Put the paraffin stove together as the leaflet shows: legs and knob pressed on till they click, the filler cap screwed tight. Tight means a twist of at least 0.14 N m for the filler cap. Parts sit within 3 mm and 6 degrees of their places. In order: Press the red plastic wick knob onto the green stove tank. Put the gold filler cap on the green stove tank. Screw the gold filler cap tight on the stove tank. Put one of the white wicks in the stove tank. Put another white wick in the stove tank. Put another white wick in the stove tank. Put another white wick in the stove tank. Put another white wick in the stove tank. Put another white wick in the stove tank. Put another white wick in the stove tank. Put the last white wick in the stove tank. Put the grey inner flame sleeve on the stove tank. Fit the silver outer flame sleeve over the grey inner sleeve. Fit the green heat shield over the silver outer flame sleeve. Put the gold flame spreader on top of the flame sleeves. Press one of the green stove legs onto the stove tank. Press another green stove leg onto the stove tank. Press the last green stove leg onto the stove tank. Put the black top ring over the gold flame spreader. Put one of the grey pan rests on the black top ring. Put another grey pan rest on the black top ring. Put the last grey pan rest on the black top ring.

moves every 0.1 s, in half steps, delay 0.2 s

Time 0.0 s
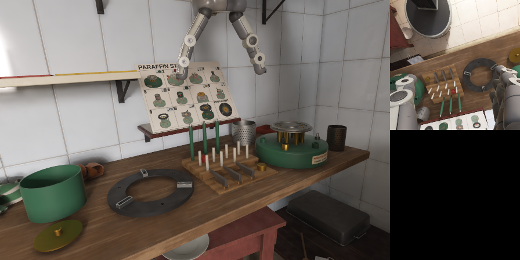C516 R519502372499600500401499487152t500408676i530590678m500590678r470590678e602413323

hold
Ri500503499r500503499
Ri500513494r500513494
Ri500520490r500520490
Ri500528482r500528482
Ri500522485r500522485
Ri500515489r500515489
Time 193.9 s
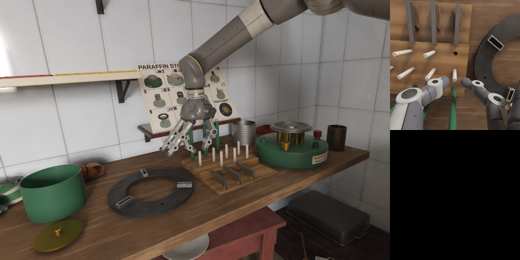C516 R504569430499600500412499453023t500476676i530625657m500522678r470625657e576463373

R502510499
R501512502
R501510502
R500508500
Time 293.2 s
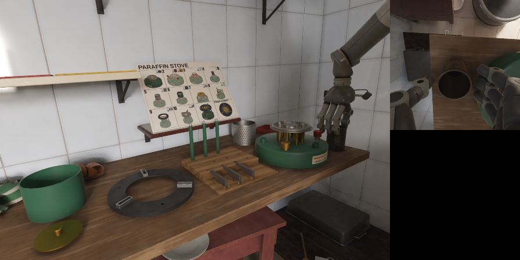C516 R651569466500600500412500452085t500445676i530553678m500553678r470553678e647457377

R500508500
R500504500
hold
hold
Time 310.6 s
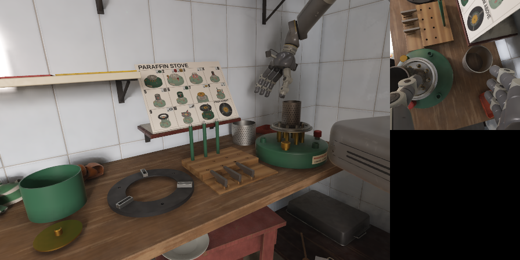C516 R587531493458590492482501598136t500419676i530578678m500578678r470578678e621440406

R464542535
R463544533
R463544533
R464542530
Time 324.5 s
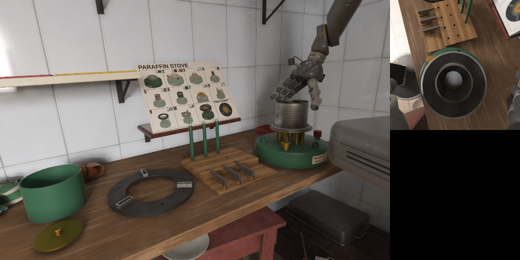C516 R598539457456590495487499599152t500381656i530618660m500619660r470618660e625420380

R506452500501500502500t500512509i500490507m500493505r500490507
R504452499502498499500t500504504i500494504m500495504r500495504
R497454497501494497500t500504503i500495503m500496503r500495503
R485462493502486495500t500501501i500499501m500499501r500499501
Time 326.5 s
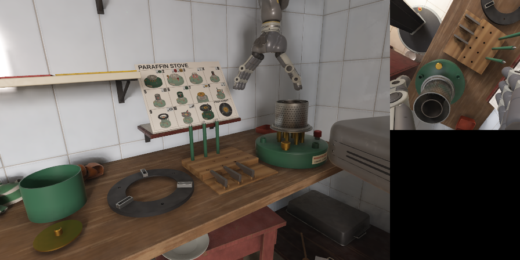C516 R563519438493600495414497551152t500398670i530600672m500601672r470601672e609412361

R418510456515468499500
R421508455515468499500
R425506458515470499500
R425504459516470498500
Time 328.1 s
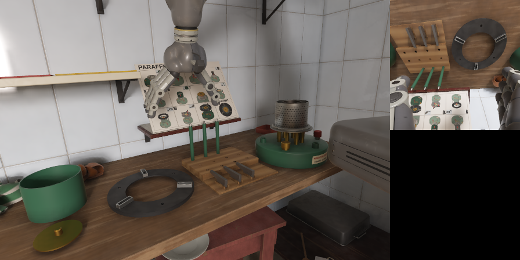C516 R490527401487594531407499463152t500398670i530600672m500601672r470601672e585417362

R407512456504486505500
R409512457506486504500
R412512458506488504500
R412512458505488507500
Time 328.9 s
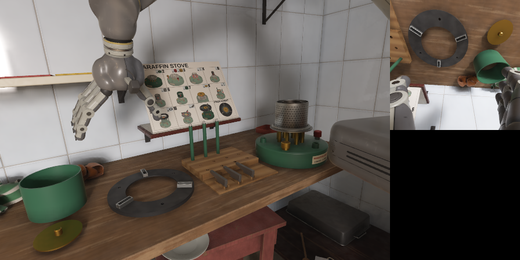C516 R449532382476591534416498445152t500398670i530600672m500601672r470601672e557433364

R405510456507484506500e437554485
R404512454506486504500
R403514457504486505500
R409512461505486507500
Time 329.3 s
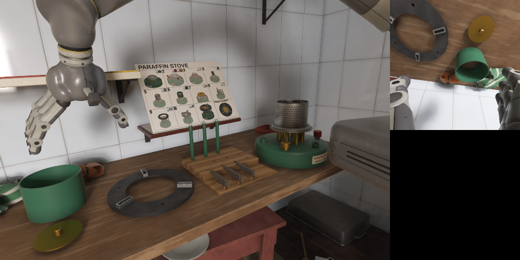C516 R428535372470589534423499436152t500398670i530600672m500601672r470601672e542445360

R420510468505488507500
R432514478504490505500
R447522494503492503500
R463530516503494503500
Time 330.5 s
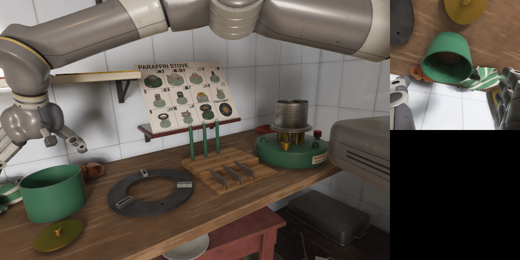C516 R402553377464587534431499428152t500398670i530600672m500601672r470601672e524475355

hold
R500500500
hold
R500500500
R501502502
R503504503
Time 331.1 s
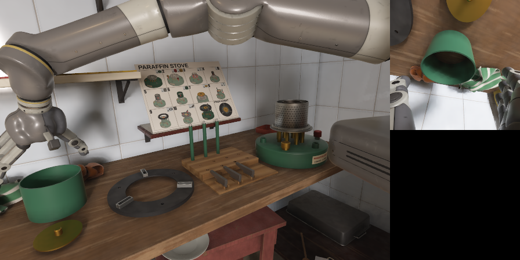C516 R401554378463586534431499428152t500398670i530600672m500601672r470601672e524477356

R507506506
R507506508
R507506506
R507508506
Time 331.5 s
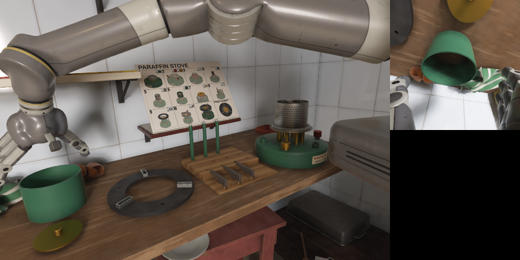C516 R402555379463586534431499428152t500398670i530600672m500601672r470601672e524476357

R505508507
R504508505
R504508505
R502508506
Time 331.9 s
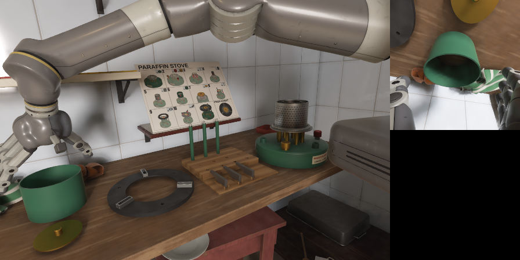C516 R403557380463586534431499428152t500398670i530600672m500601672r470601672e525475358

R502508506
R500510506
R498510505
R498510505
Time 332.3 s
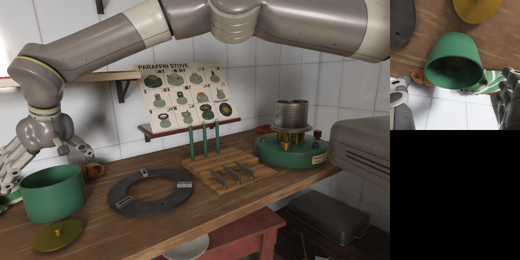C516 R404559381463586534431499428152t500398670i530600672m500601672r470601672e525476359

R497510503
R497508503
R497508503
R498510505
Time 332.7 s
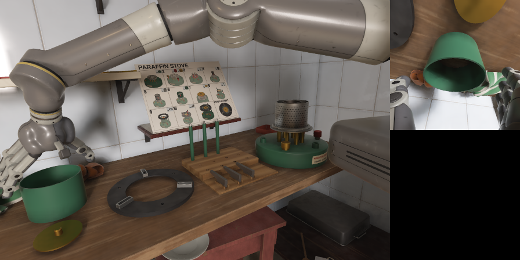C516 R403562382463587534431499428152t500398670i530600672m500601672r470601672e524479359

R498510505
R497510503
R497508503
R497508503
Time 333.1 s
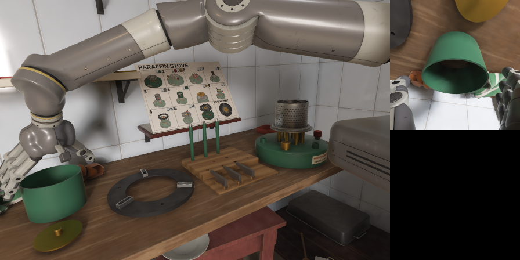C516 R402564383463587534430499428152t500398670i530600672m500601672r470601672e523481359

R498508505
R498510505
R495510504
R495508504
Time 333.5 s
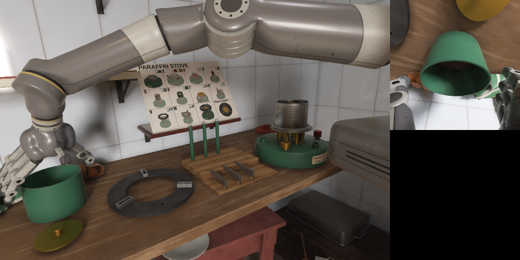C516 R401566384463587534431499428152t500398670i530600672m500601672r470601672e522483358

R497510503
R498510505
R497508503
R497508503
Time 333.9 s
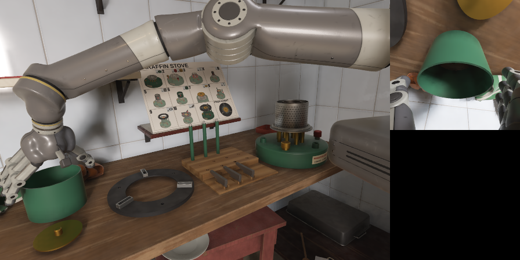C516 R401568385463587534431499428152t500398670i530600672m500601672r470601672e522486358

R497508503
R497508503
R499506503
hold
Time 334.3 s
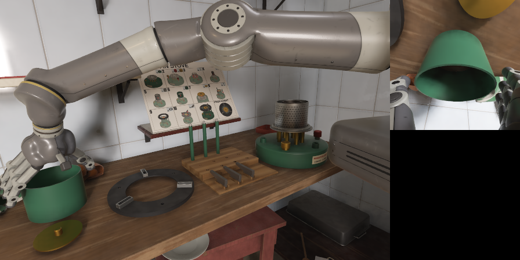C516 R400570386463586534431499428152t500398670i530600672m500601672r470601672e521489358

hold
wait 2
Rt500502502i500498502m500494503r500493504
Rt500510506i500490506m500486506r500486506
Rt500511506i500489506r500486505
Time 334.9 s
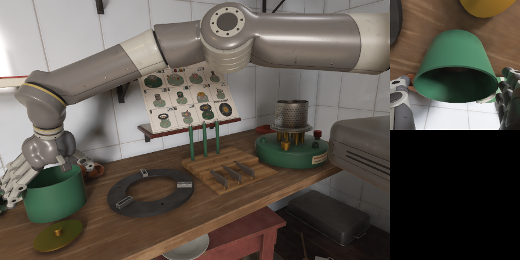C516 R400571386463586534431499428152t500398670i530600672m500601672r470601672e521490358

Rt500513505i500488505m500490504r500488503
Rt500510502i500489502m500490501r500489501
Ri500487500m500487500r500488500
Rt500501500i500489500m500501500r500496500
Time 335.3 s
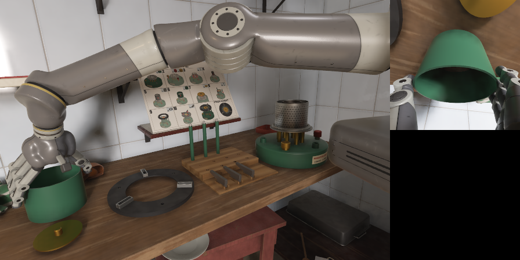C516 R400571386463586534431499428152t500411676i530586678m500586678r470583678e521490358

Rt500500501i500501500m500499501r500501500
Rt500510504i500502501m500496502r500499501
Rt500519506i500497502m500489502r500494502
Rt500521506i500492503m500489503r500491502
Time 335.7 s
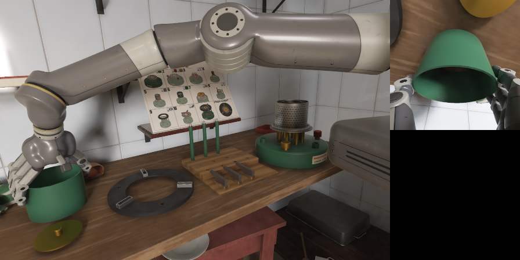C516 R400571386463586534431499428151t500410676i530582678m500584678r470580678e521490358

Rt500519505i500491502m500486503r500488502
Ri500491502m500485503
Rt500517504
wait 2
R500496500
R501492497
R503486497
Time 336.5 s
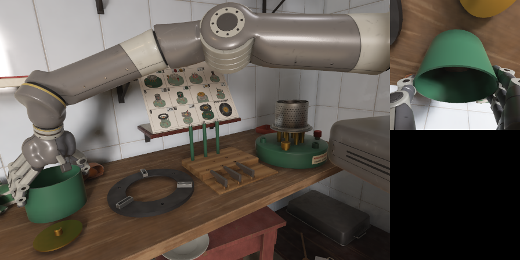C516 R400571386463587534431499428145t500415677i530580679m500584677r470580678e521490358

R504480499
R506476498
R507476495
R507472495
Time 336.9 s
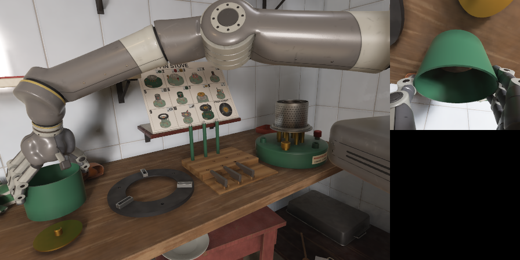C516 R400568385463586534431499428145t500415677i530580679m500584677r470580678e522486358

R507472495
R505474496e505486507
R505478496
R504486499500502500500
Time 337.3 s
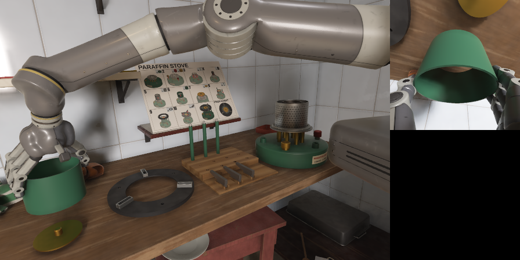C516 R401563385463586534431499428145t500415677i530580679m500584677r470580678e523482358

R502488499m500485504r500487503
hold
hold
hold
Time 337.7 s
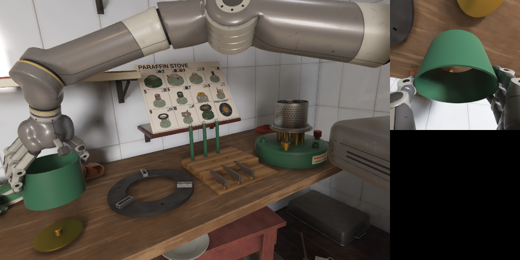C516 R401560384463586535430499429145t500415677i530580679m500584677r470580678e523480359

R509494501
R517490500
R530482500
R542478497
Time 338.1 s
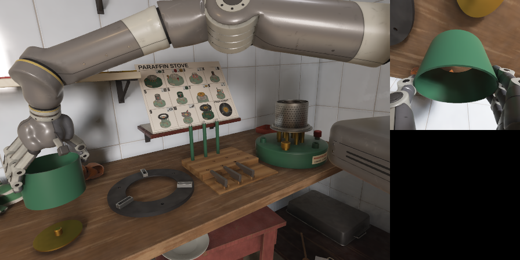C516 R403559384463586535430499429145t500415677i530580679m500584678r470580678e525477360

R561470497
R575464496499502498500
R585458494
R588458489499502498500
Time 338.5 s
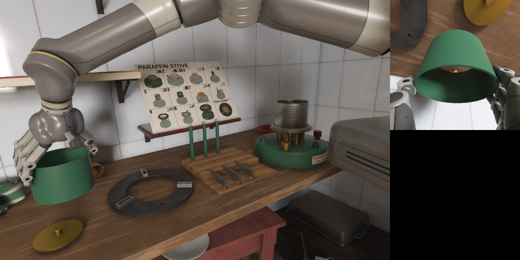C516 R413554384463586535430499429145t500415677i530580679m500584678r470580678e533460364

R588458489499502498500
R588460491499504498500
R588460497e567432503
R589460503
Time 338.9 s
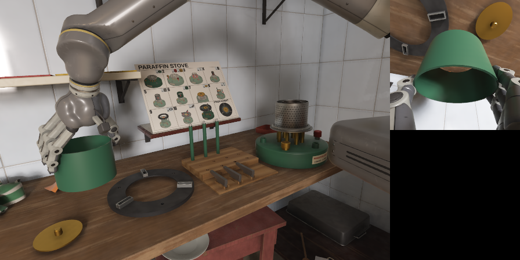C516 R432545382463586536429499429145t500415677i530580679m500584678r470580678e548441365

R585462511499504498500
R583468516
R585470522499504498500
R592470530499504498500
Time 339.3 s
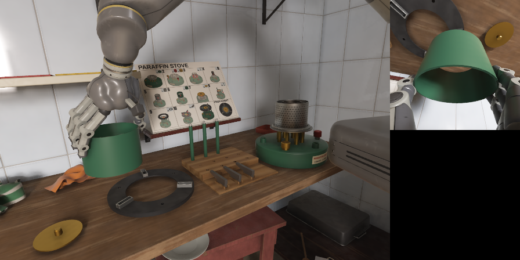C516 R449538383464586536428499431145t500415677i530580679m500584678r470580678e560430365

R594468534499506498500
R591466532
R586466532499504498500t500515504i500493502m500484504
R589468533499506498500
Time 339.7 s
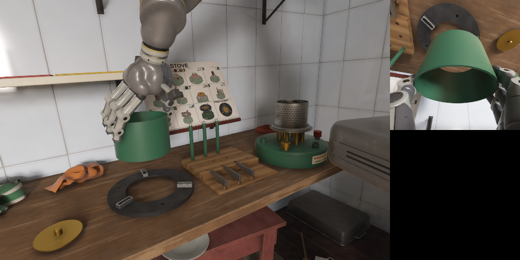C516 R472531390465586537426499433145t500415677i530580679m500584678r470580678e581417360

R589470533
R589470533499504498500
R587468534499504498500
R588468536499506498500
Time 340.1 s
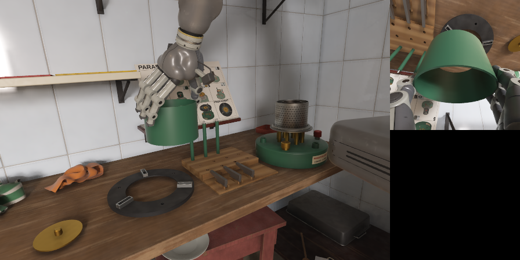C516 R492525397466586538424499435145t500415676i530580679m500583678r470579678e597411350

R587468534
R586466532499504498500
R588468529499504498500
R588470531499504498500
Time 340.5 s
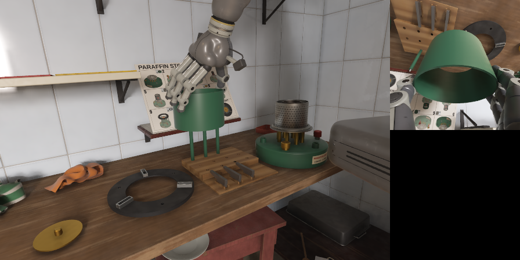C516 R509519404468586539422499437145t500414676i530580679m500583678r470579678e606408338

R588472536500506500500
R587474540500506500500
R586480543499504498500
R585484545499504498500
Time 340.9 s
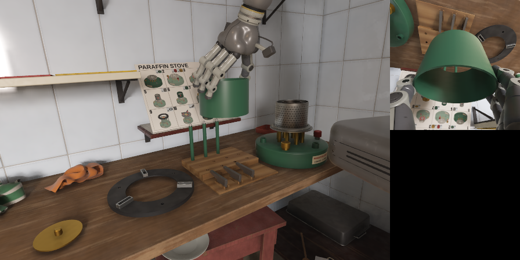C516 R531512412469586540420499441145t500414676i530580679m500583678r470579678e616409321

R586492547499506498500
R584494548502506499500
R578498548502506499500
R574498549499506498500
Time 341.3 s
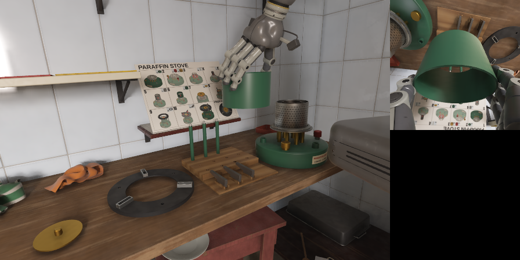C516 R550509422470586541418499443145t500414676i530580679m500583678r470579678e620409319

R577500553499506498500i500495501
R580502554500506500500
R581500553502506499500
R581496553502506499500
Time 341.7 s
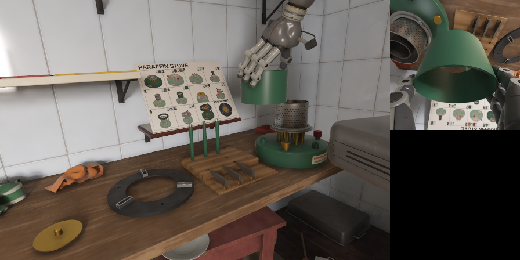C516 R567509433472587541416498446145t500414676i530580679m500583678r470579678e621409322

R580496554500506500500
R578498554499506498500
R571504548499506498500
R558504540502506499500
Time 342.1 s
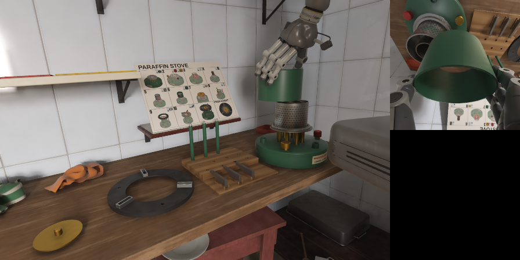C516 R584509445473586542414498449145t500414676i530580679m500583678r470579678e620408329

R543504531
R532504522
R518504515500502500500
R508502505
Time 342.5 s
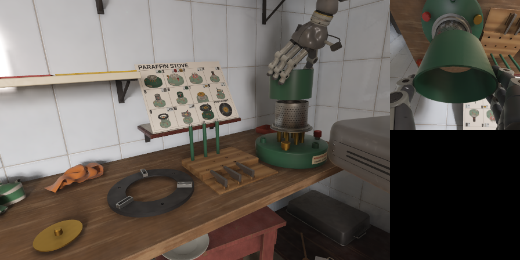C516 R596510454475586543413498452145t500414676i530580679m500583678r470579678e618408335

R503500501
hold
hold
R499502498
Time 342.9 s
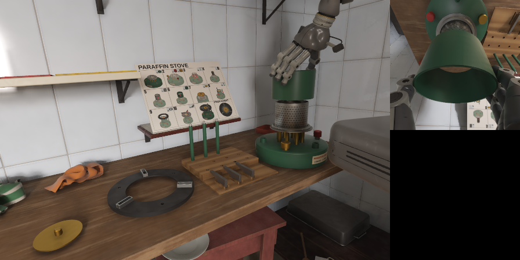C516 R598511455475587543412498452145t500414676i530580679m500583678r470579678e618408336

R499504498
R500508500
R500510500
R500510500
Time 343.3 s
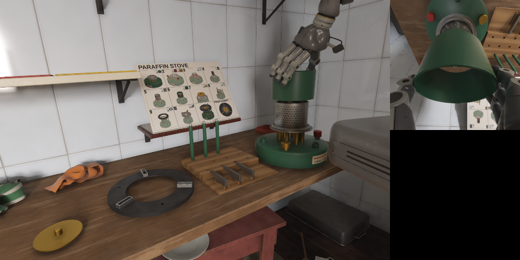C516 R598511455475587543412498452145t500414676i530580679m500583678r470579678e618408336

R502508499
R502510499
R499510498
R499510498
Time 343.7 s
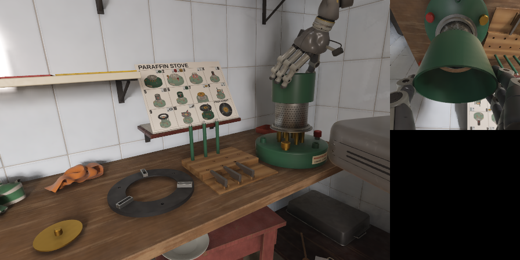C516 R598514455475586543412498452145t500414676i530580679m500583678r470579678e617408338

R499510498r500486503
R502510499
R500510500
R500510500
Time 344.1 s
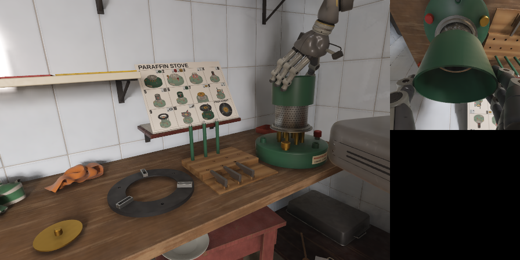C516 R598516455475587543412499452145t500414676i530580679m500583678r470579678e617408339

R500508500
R500508500
R500510500
R500510500
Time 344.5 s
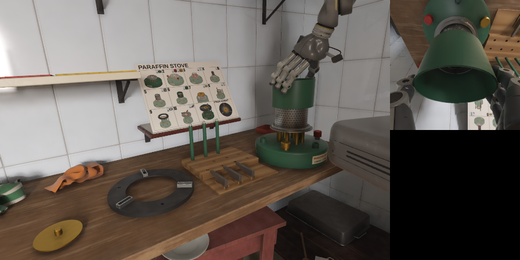C516 R598519455475587543412498452145t500414676i530580679m500583678r470579678e616408340

R500510500
R502510499
R501510497
R499510498
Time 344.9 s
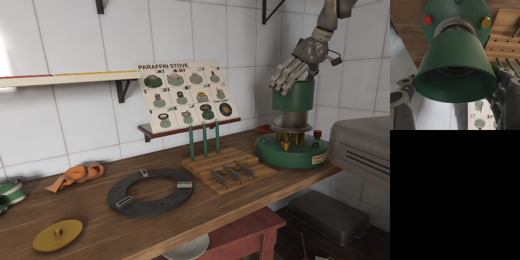C516 R598522455475587543412498452145t500414676i530580679m500583678r470579678e615408342

R498510501i500496500
R498510501
R500510500
R500508500
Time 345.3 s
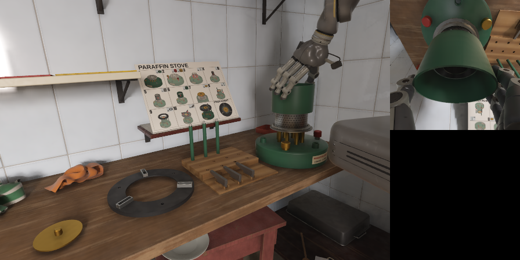C516 R598524455475587543412498452145t500414676i530580679m500583678r470579678e615408344

R500508500
R500510500
R502510499
R502510499
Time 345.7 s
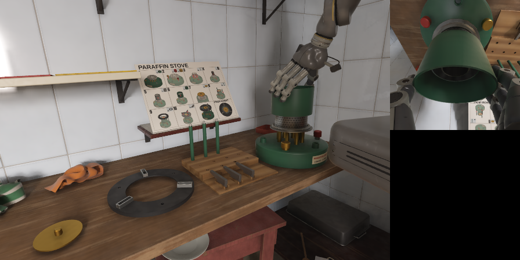C516 R598526455475587543412498452145t500414676i530580679m500583678r470579678e614408345

R500510500
R500510500
R499508498
R501508497
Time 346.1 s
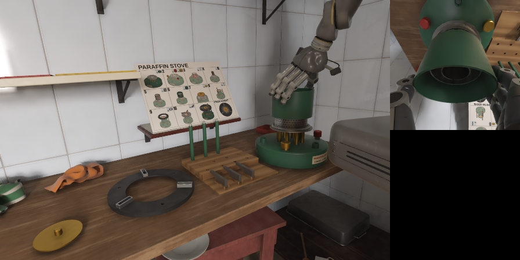C516 R598529455475587543412498452145t500414676i530580678m500583678r470579678e613409347

R501510497
R500510500
R500510500
R502510499
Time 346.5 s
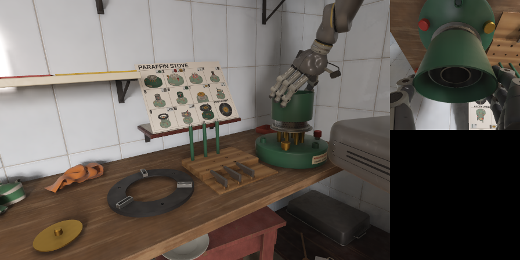C516 R598531455475587543412498452145t500414676i530580678m500583678r470579678e612409349

R502510499
R502510499
R500510500
R500506500
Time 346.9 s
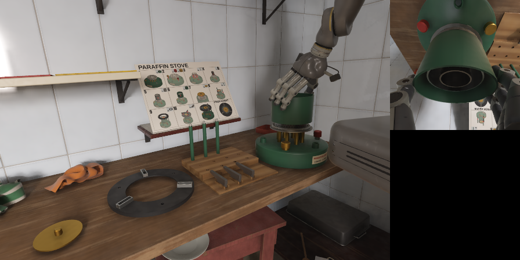C516 R598534455475587543412499452145t500414676i530580678m500583678r470579678e612409351

hold
hold
hold
R500502500
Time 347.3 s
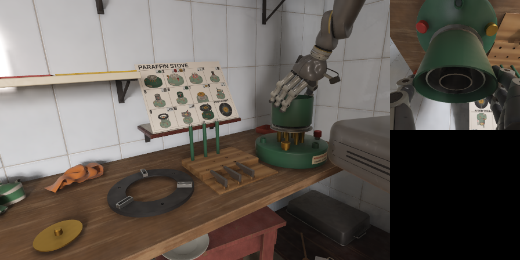C516 R598535455475587543412498452145t500414676i530580678m500583678r470579678e612409351

R500504500
R501506497
R499508498
R499510498
R500510500
